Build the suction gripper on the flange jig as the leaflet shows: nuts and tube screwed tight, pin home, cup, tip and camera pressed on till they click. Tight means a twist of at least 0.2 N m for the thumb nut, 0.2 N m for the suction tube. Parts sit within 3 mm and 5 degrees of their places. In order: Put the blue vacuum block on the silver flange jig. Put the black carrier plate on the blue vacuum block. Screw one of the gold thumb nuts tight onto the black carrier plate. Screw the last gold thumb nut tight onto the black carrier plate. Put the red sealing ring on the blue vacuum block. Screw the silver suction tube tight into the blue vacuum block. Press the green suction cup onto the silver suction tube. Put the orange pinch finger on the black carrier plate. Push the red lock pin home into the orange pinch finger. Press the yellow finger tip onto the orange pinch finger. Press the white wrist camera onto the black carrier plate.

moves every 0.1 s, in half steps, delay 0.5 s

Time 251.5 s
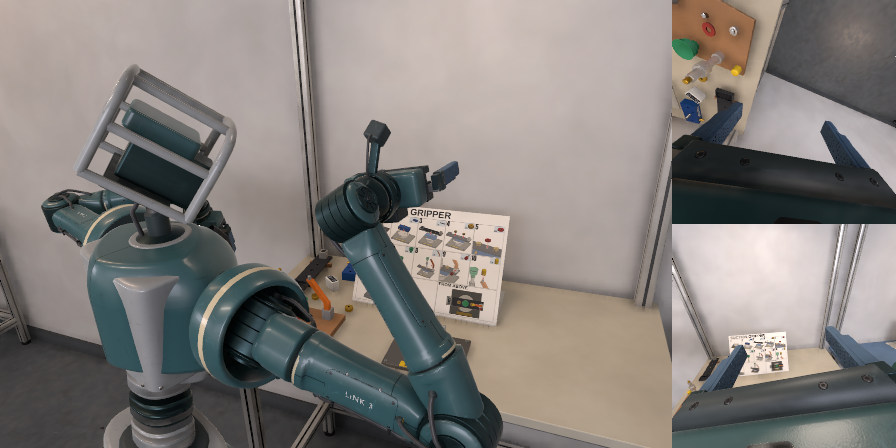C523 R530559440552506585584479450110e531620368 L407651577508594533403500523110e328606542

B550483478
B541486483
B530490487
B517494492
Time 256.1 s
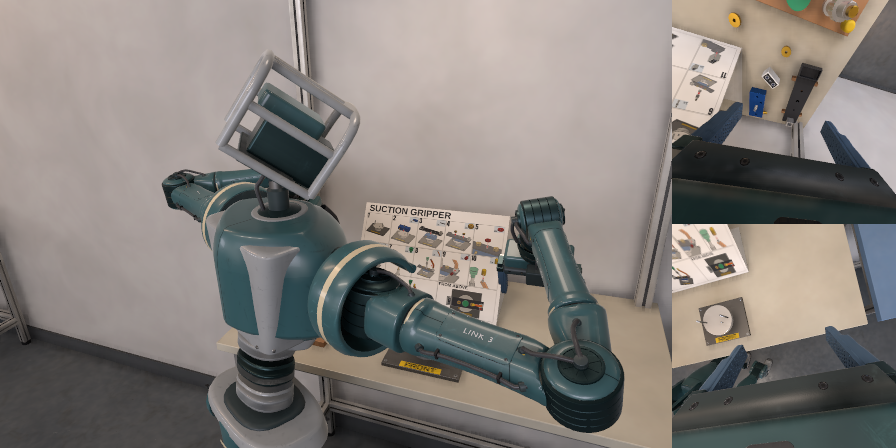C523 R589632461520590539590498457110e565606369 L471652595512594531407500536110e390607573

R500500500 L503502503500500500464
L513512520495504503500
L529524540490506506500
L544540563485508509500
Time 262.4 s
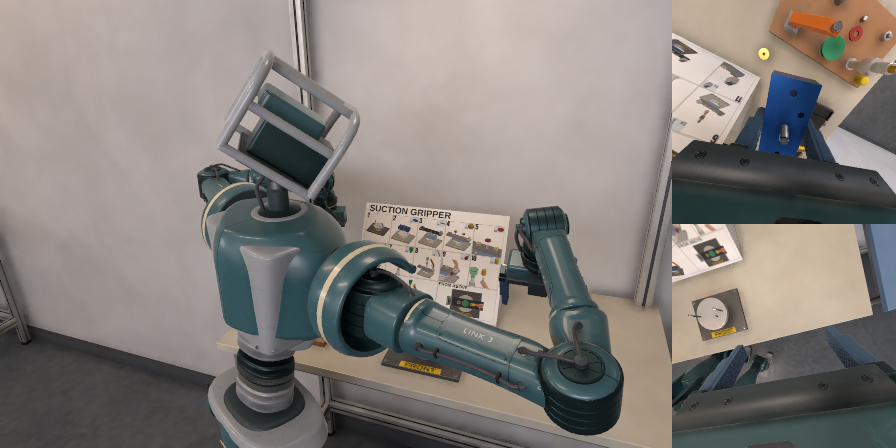C523 R590636459517592535590500456110e565606369 L486662586501600502401501513049e410607585

L576506406498458500500
L577510408498458500500
L580514413500456500500
L581516420500454500500
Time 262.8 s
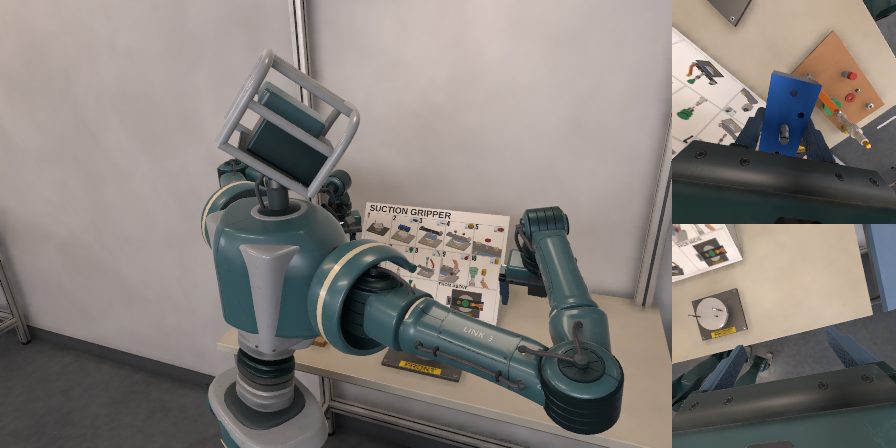C523 R589637459517592535590500456110e565606369 L497659564501600501401501486049e423604589

L579520425500452498500
L580522430499452498500
L581522434499450498500
L581522436500448500500
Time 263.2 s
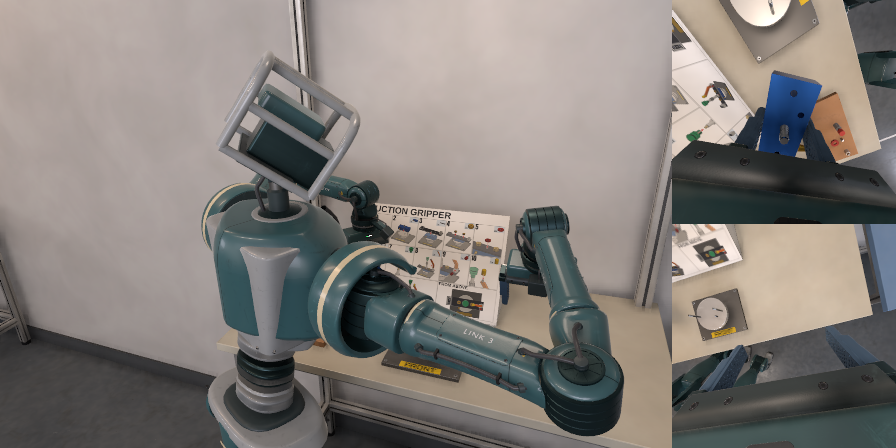C523 R590636459517592535590500456110e565607369 L513661544501600500410501457049e450604590

L575524441500452500500e576510445
L565528449500458498500
L543532468500472498500
L520536485499486498500
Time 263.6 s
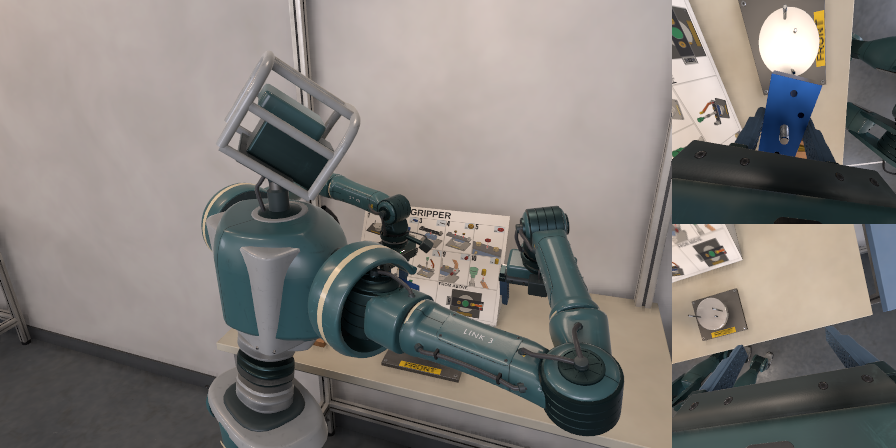C523 R589636459518592535590500456110e565607369 L530666529501600500430501428049e475607583

L507524498
hold
hold
hold
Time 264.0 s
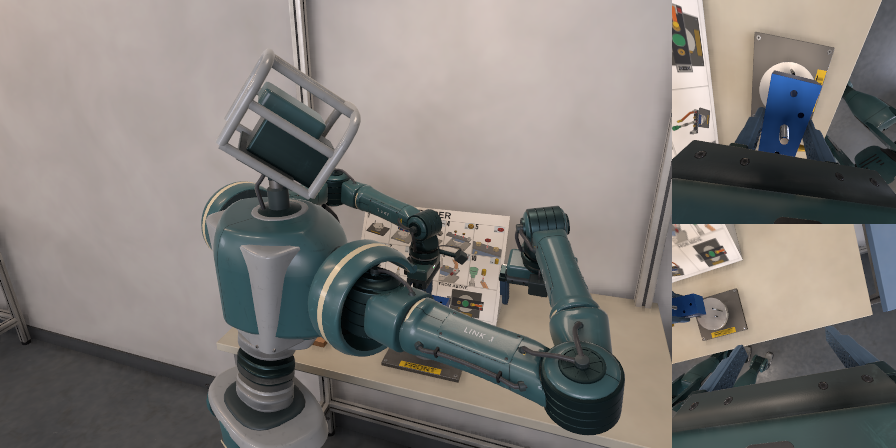C523 R590636459517592535590500456110e565606369 L545671517500600501457501410049e492609571

hold
L500498500
hold
hold
L498506500501500502500
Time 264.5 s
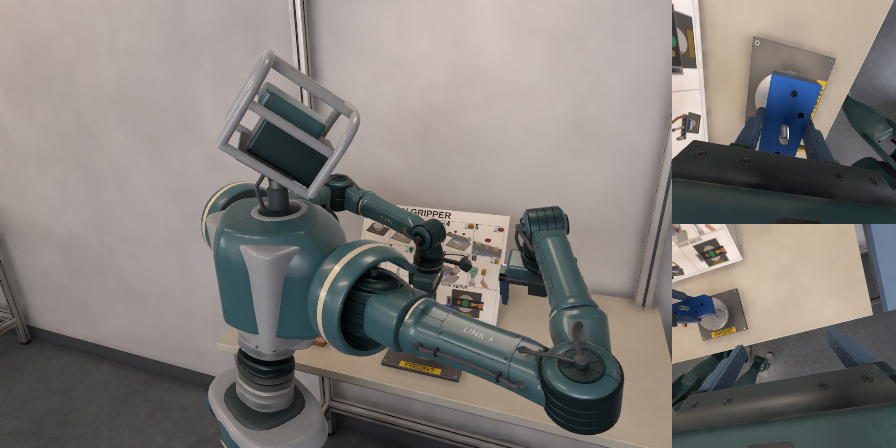C523 R590636459517592535590500456110e565606369 L546676516501600500460500408049e494613569

L496516499
L496518499
L498514500
L498510500
L500510500
L500506500
hold
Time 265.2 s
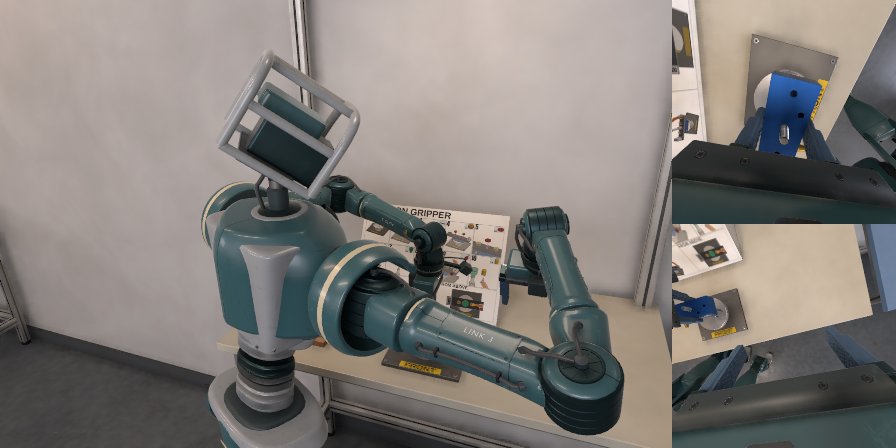C523 R590636459517592535590500456110e565606369 L546678516500600501460501408049e494613568

hold
hold
hold
L500514500
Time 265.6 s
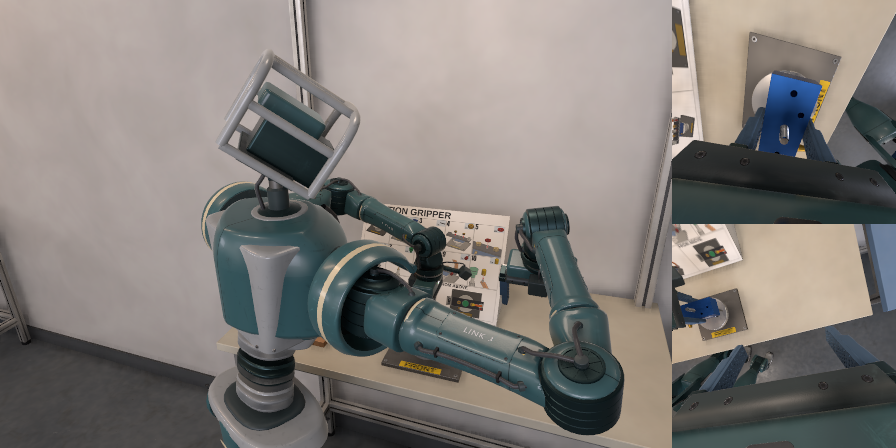C523 R590636459517592535590500456110e565606369 L546681516500600501460501408049e494615568

L500530500
L500538500
L500536500
L500530500
L500520500
L500508500
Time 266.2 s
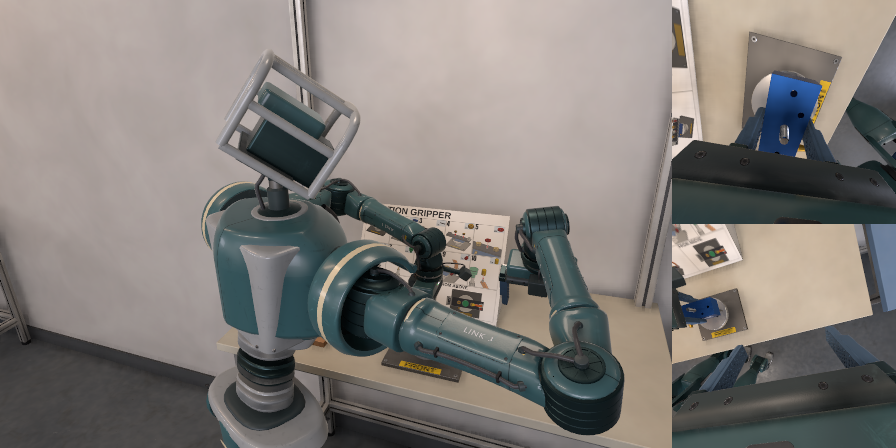C523 R590636459517592535590500456110e565606369 L546682516500600501460501408049e494616568

hold
hold
L498502500500500500514
L498502500500500500512
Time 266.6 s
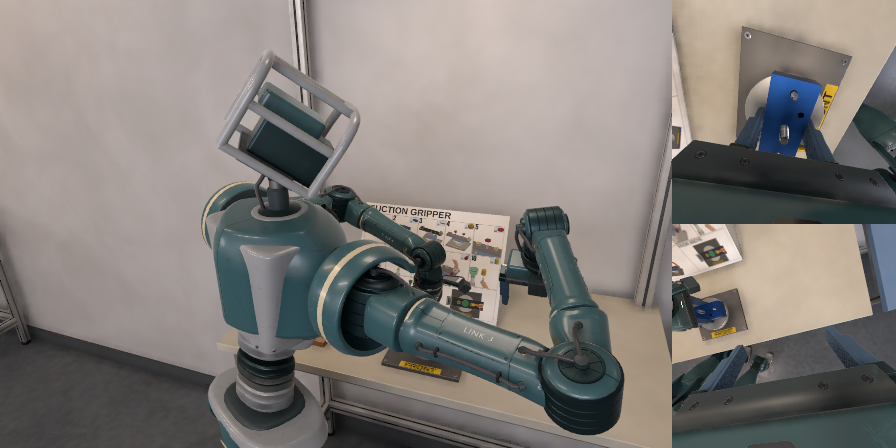C523 R590636459517592535590500456110e565606369 L546690516500600501460501408049e494620567

hold
L500500500
hold
hold
L500474500
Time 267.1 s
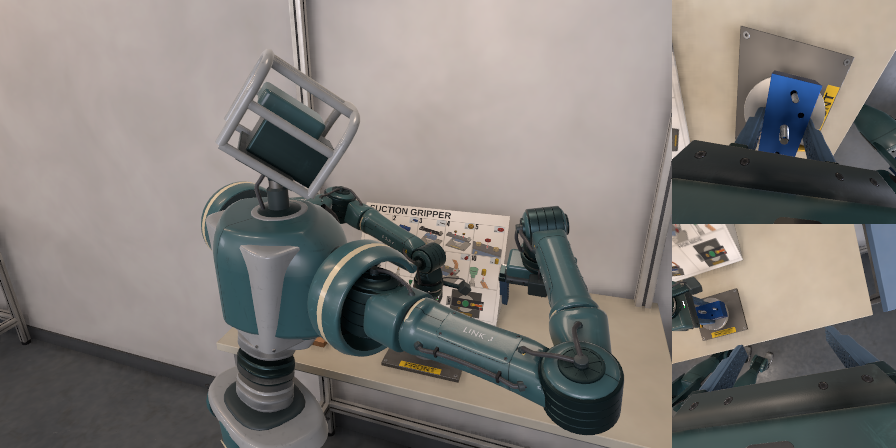C523 R589636459517592535590500456110e565606369 L546691516500600500460500408050e494620567

L500446502500500500518
L499426504
L493424513500498500500
L471444542505490497500
L449470576509484496500
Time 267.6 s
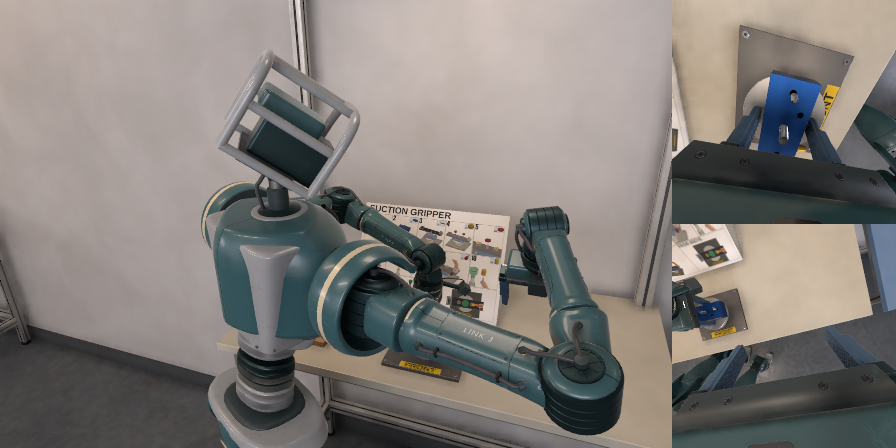C523 R590636459517592535590500456110e565606369 L546691516500600500460500408061e494621567

L436488595509480496500
L433492600509476496500
L433496600510472494500
L433496598510470492500e397486546
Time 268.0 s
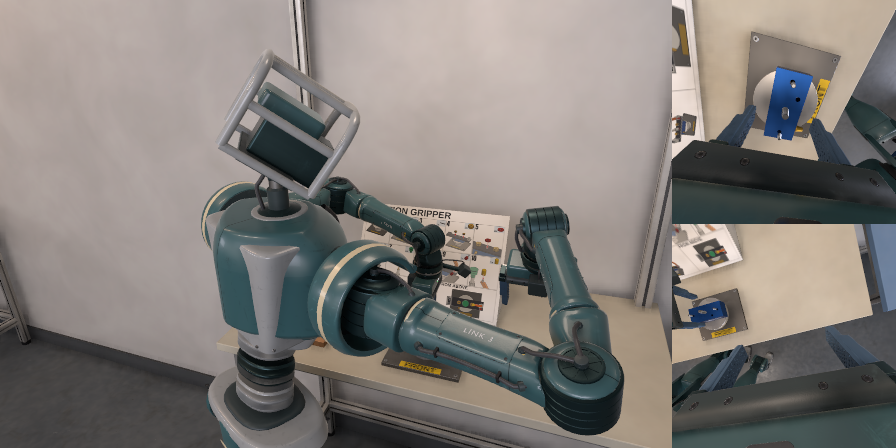C523 R590636459517592535590500456110e565606369 L545677517500600500461501408079e493614569

L433498598508466492500e393484538
L433500600508464492500
L433502600509460490500
L433504598509458490500
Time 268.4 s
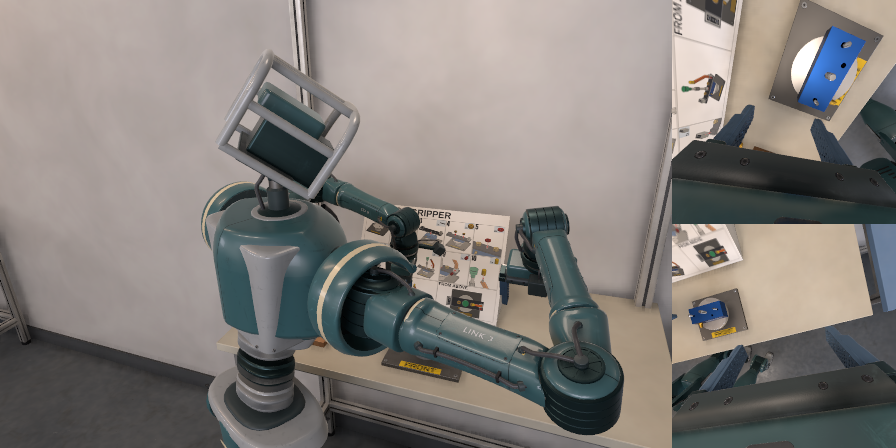C523 R589636459517592535590500456110e565606369 L533673535503600507474508404079e477610582

L431508598507456487500
L433508598505456487500
L433510598506454485500
L435514601506454483500
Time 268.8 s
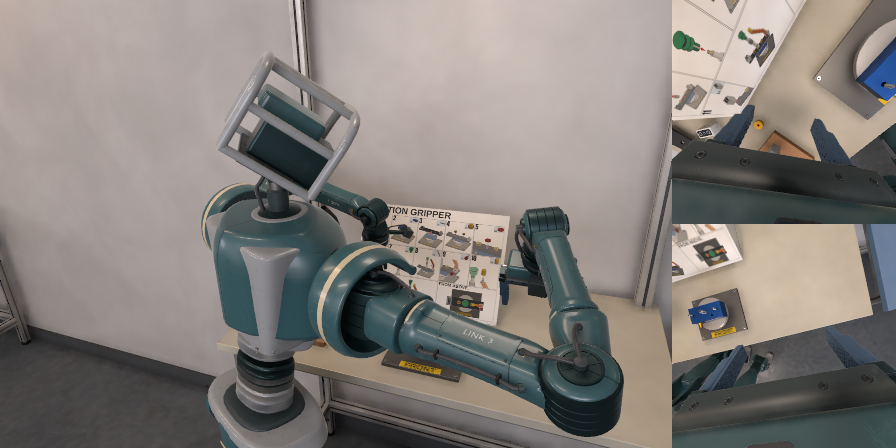C523 R589636459517592535590500456110e565607369 L518672556507599515499515401079e453607590

L435516599506454483500e409496475
L433516598504454483500
L434518597505454481500
L436520595505456481500
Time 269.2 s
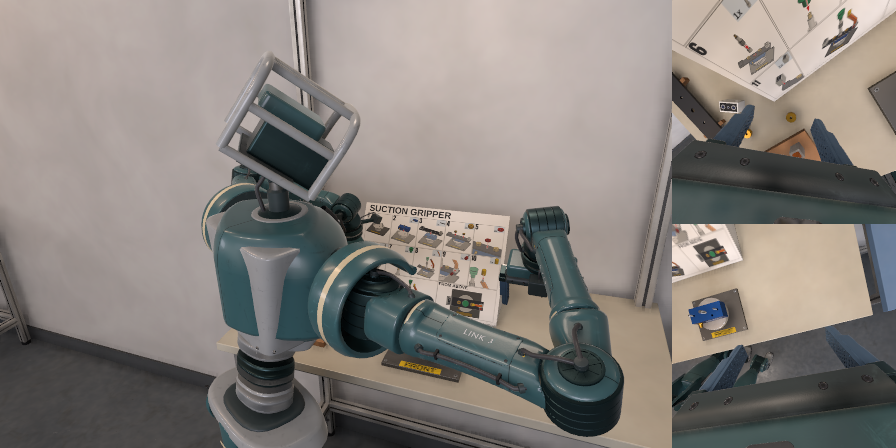C523 R590636459517592535590500456110e565607369 L504674577510597523532518407079e429608590

L439520592505458481500
L440520588503460482500
L445522579503464482500
L453524569502470484500
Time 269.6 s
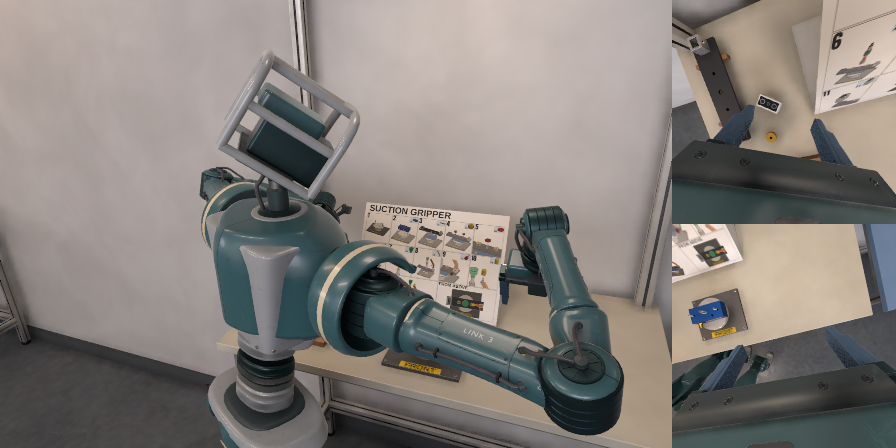C523 R589636459517592535590500456110e565606369 L489677598513594530563515424079e409608585

L470532544502480490500
L486534521501490496500
L497524505
hold
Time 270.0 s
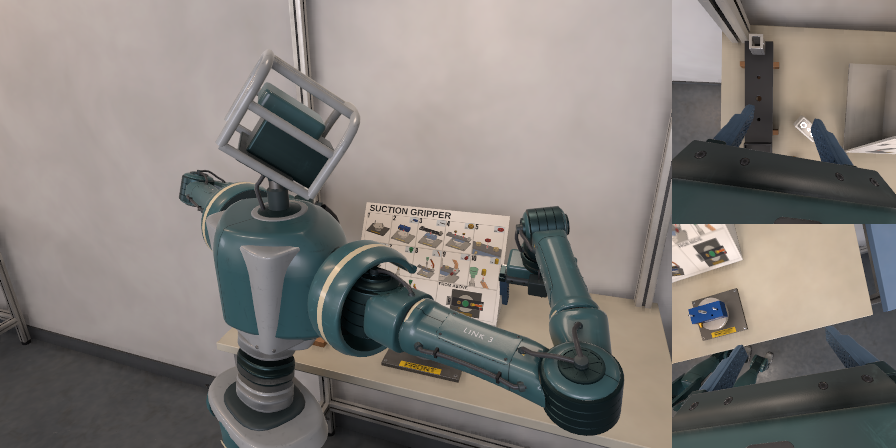C523 R589636459517592535590500456110e565606369 L476681618516591537585506448079e398608579

hold
hold
hold
hold
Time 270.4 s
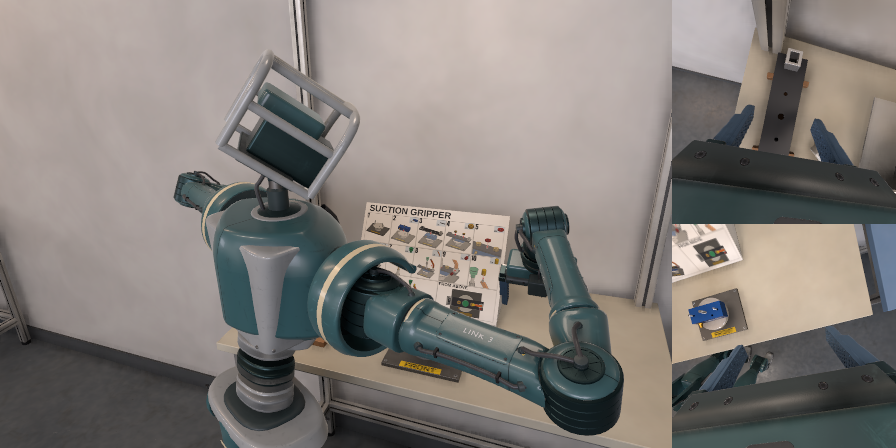C523 R589636459517592535590500456110e565606369 L469687628517590541593500463079e397608578

hold
L501518502
L503538503500500498500
L504548501
L500546500
L500538500
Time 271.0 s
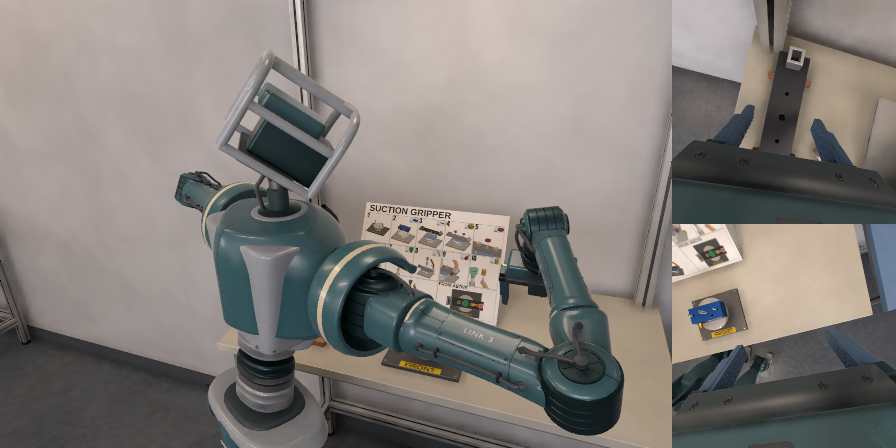C523 R590636459517592535590500456110e565606369 L468688628517590541593500463079e397608578

L500528500
L500516498
hold
hold
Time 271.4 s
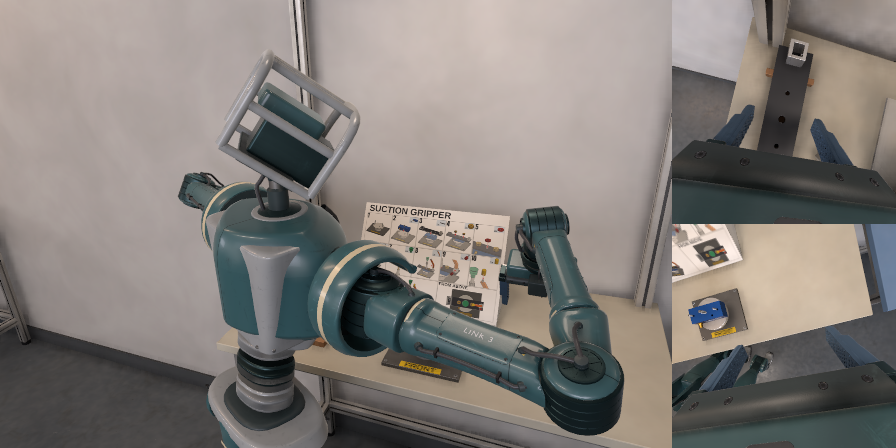C523 R590636459517592535590500456110e565606369 L469695629518589541593499463079e399609580

L500500500500500500460
L500500500500500500460
L500500500500500500460
L500498500500500500460
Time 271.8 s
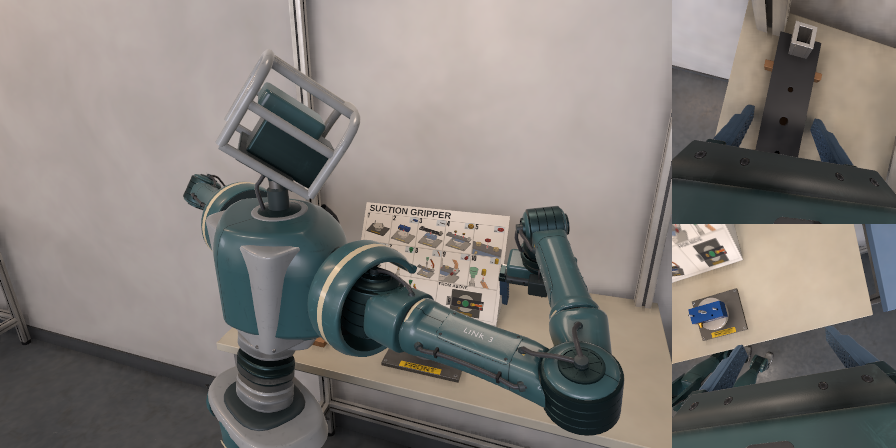C523 R590636459517592535590500456110e565606369 L469701629518589541593499463079e402611581

L500500500500500500460
L500500502500500500490
L500500500500500500490
L500500500500500500490
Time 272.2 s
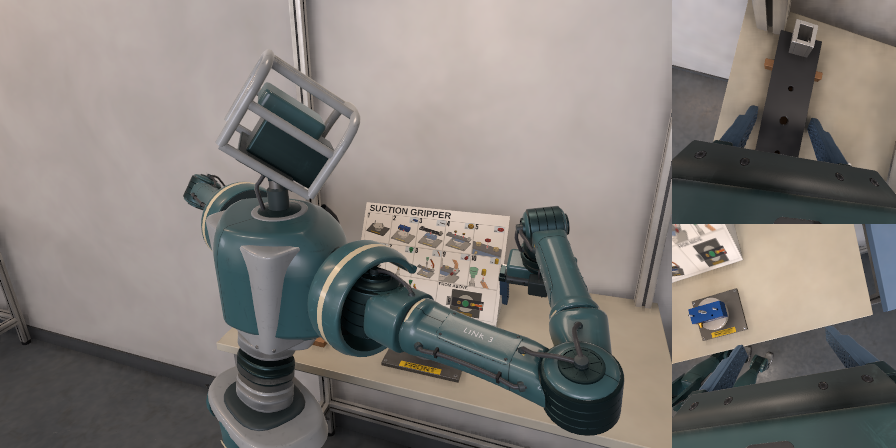C523 R590636459517592535590500456110e565606369 L469701628518589541593499463066e402611581

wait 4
L498484493
L493466486
L492456483
L492454483
L495448486
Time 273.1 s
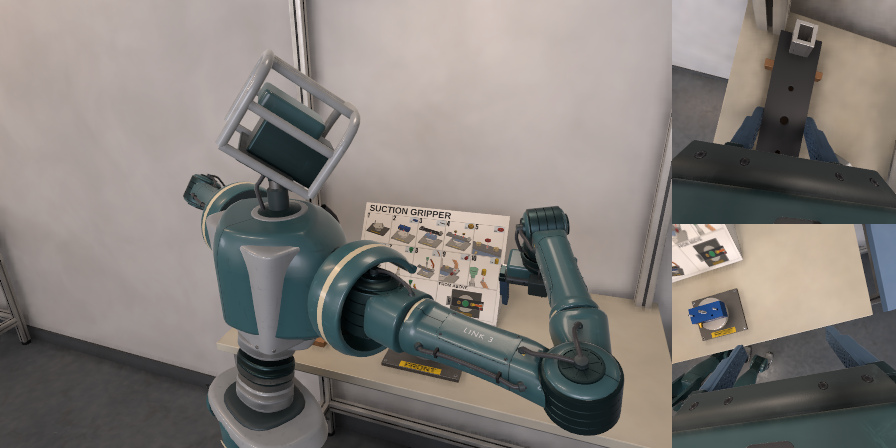C523 R590636459517592535590500456110e565606369 L469701628518589541593499463055e402611581

L498436491
L499416496e473494478
L501398494e470496480
L508394477498502500500e474498481
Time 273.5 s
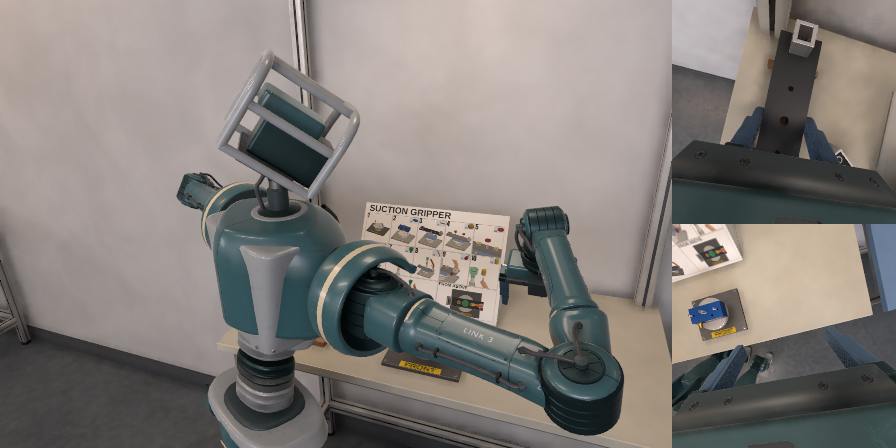C523 R589636459517592535590500456110e565606369 L468695626518589541593499463055e398609579

L515398456494506499500e481498487
L524412432492508498500e488500491
L533422411490510499500e499500498
L543430404490518499500e512500509
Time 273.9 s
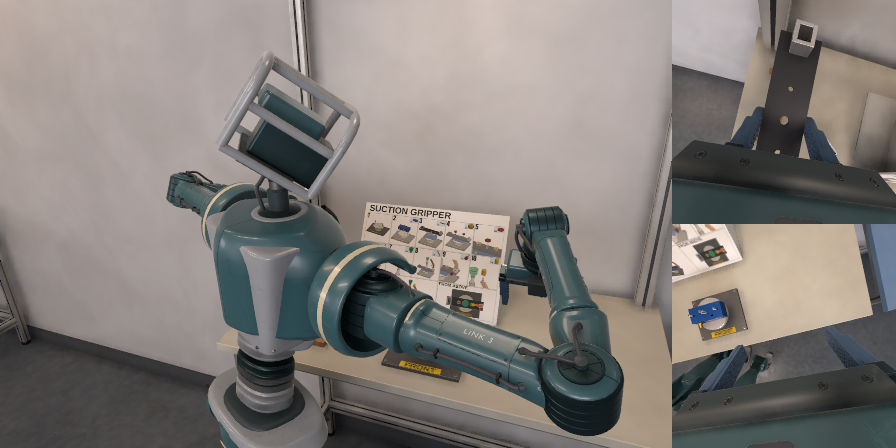C523 R589636459517592535590500456110e565607369 L467682624518589541593499463055e392607575

L552432404491526502500e527498522
L563436409493534504500
L574440412495542505500
L583452410495550505500
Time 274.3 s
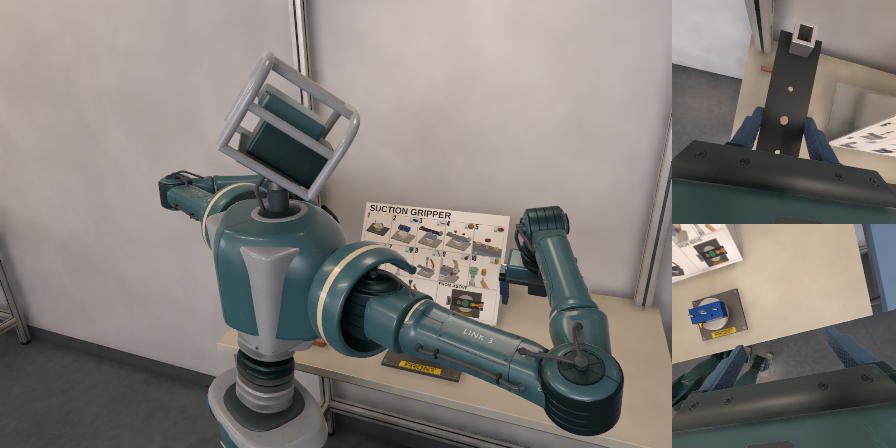C523 R589636459517592535590500456110e565607369 L470659613520591537591496459055e388606571

L586464407497554503500
L587478405500556502500e593478540
L585490402500556502500
L581502401500554500500
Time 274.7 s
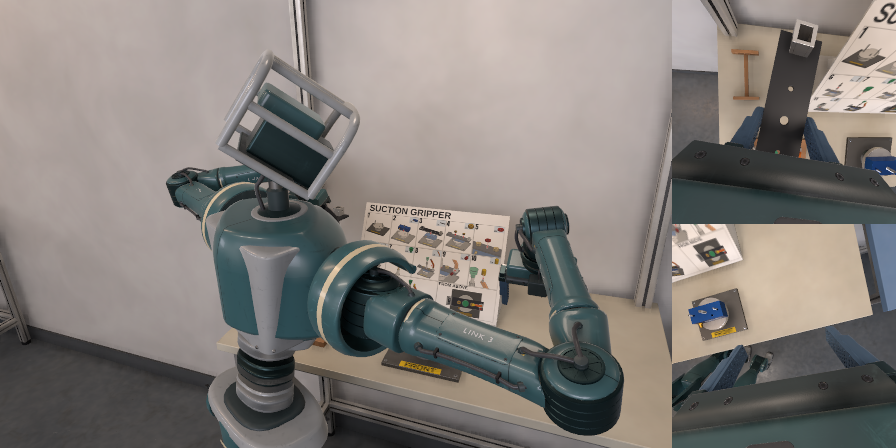C523 R589636459517592535590500456110e565606369 L482645593525593527581495441055e393606575

L579514401500552498500
L575526400503552497500
L570536398501550496500
L564546397501548494500e599508501
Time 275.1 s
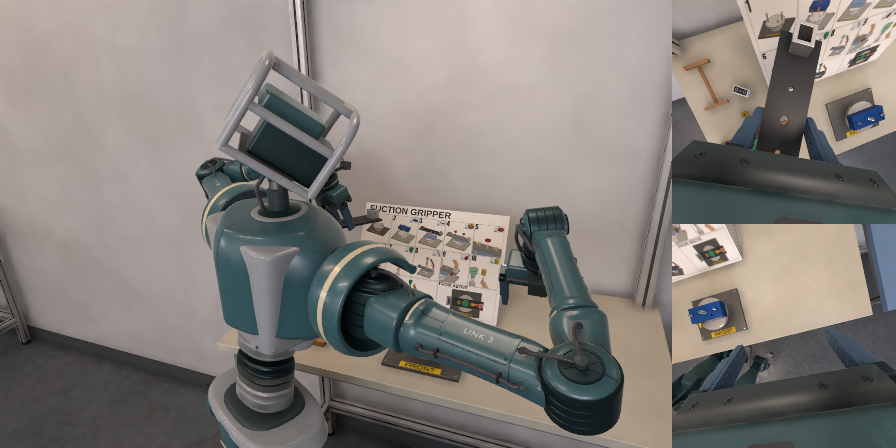C523 R589636459517592535590500456110e565606369 L498638576530594516556496417055e411603585

L559554400502546492500
L557562407500542492500
L559566416498538491500
L560568427498532491500
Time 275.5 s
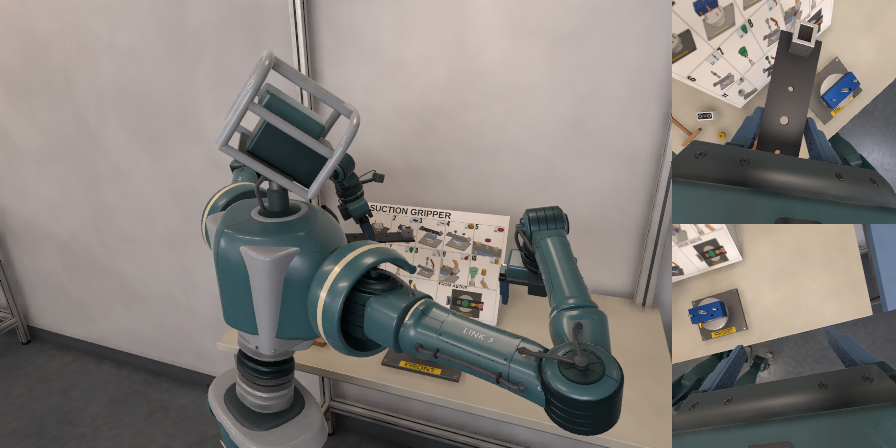C523 R589636459518592535590500456110e565606369 L517642552534594504515498401055e433600591

L563566434498528491500e575540472
L560564443498524493500e565536471
L553562454498518493500e553538472
L534556472499510496500e529536483
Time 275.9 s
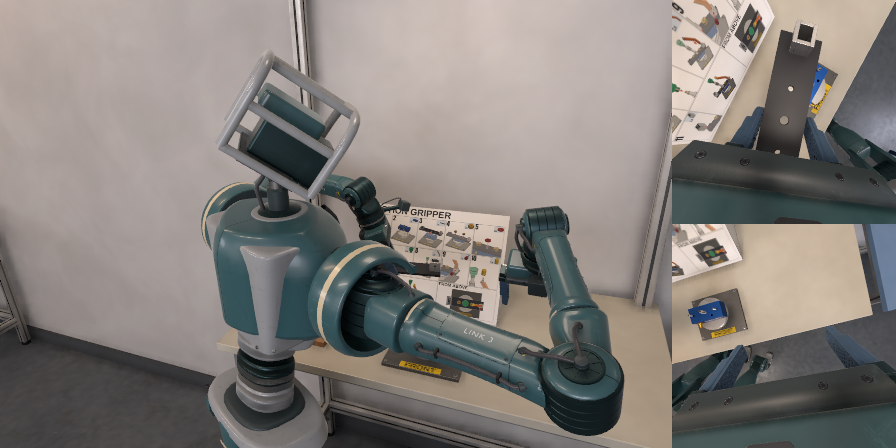C523 R590636459518592535590500456110e565606369 L530654532538592493483500402055e455604590

L516548488499504496500e514530487
L507528498499502498500
hold
hold
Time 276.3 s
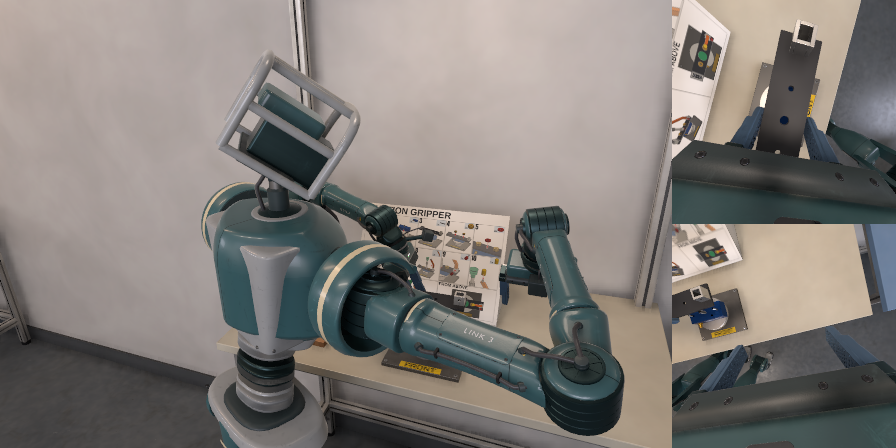C523 R590636459518592535590500456110e565606369 L543667518540590484463500407055e471612584

hold
hold
hold
hold
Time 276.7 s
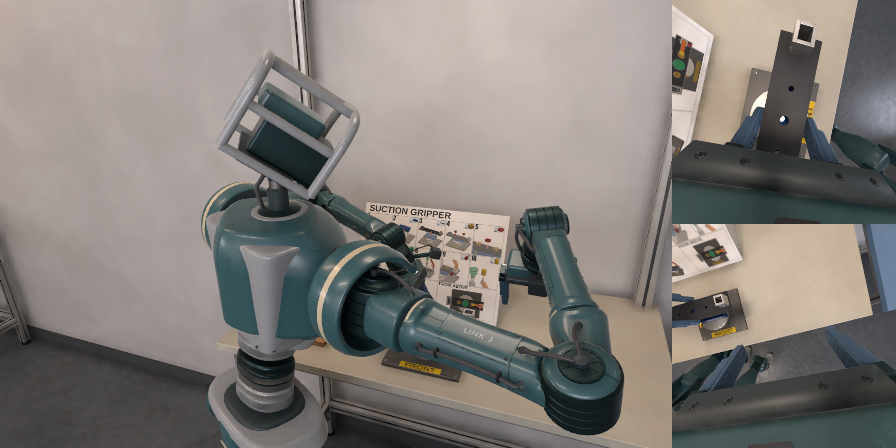C523 R589636459517592535590500456110e565606369 L547676515541589482460500409055e475618581

L500510502
L499518504
L500520502500498500500
L500516500
L500512500
L500512500
L500512500
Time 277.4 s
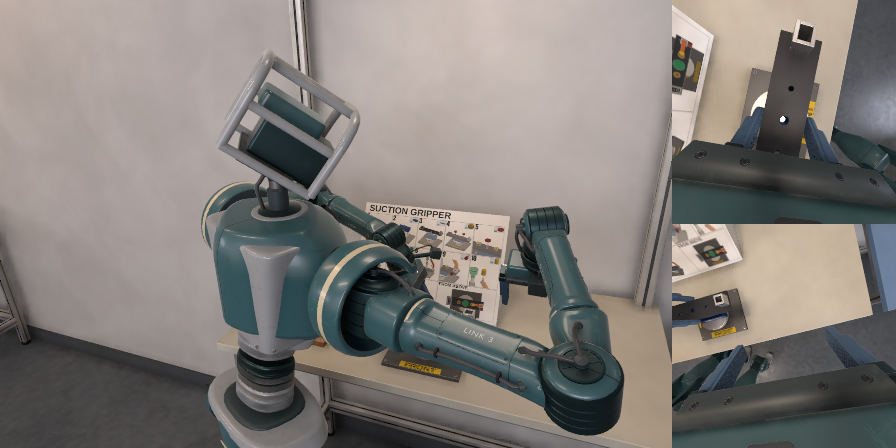C523 R590636459517592535590500456110e565606369 L547676516541589482460500408055e475619581

L500512500
hold
hold
hold
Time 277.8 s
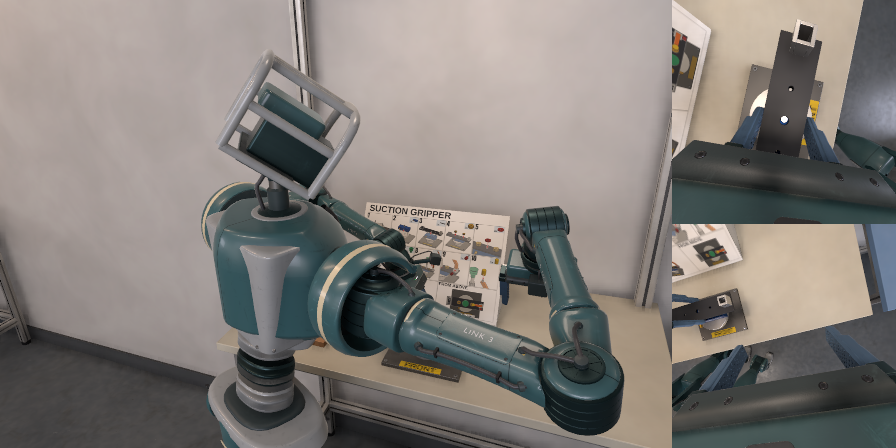C523 R590636459517592535590500456110e565606369 L547680516541589482461500408055e475621581

L500508500
L500516500
L500520500
L500514500
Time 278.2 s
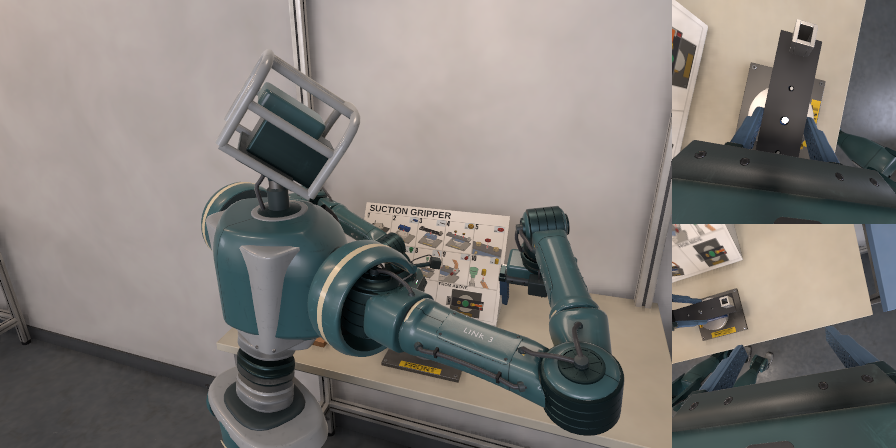C523 R590636459517592535590500456110e565606369 L547682516541589482460500408055e475622581

L500508500
hold
hold
L500504500500500500515
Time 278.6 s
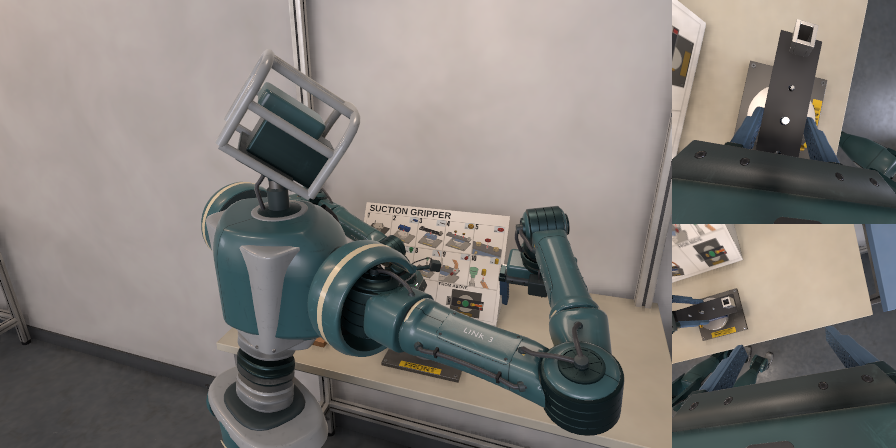C523 R590636459517592535590500456110e565606369 L547685516541590482460500408055e475623580

L500502500500500500512
L500500500
hold
hold
hold
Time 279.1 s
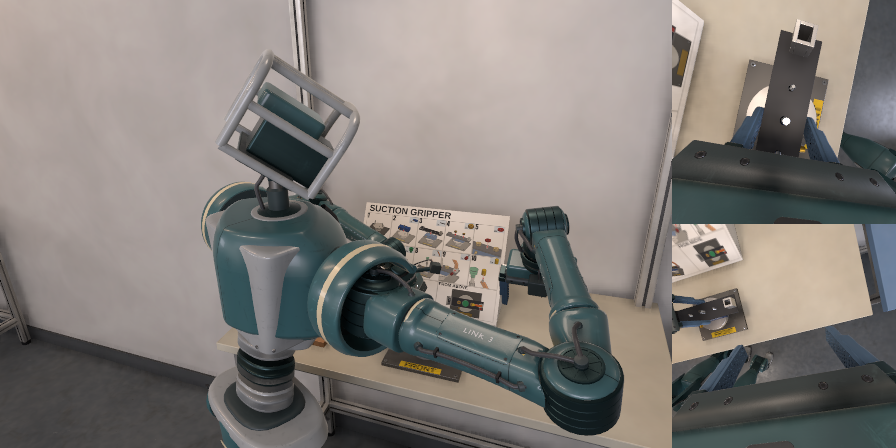C523 R589636459517592535590500456110e565606369 L547685516541590482460500408055e475624580

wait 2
L500482500
L500464500
L500452500
L500450500e502466507
L500454502
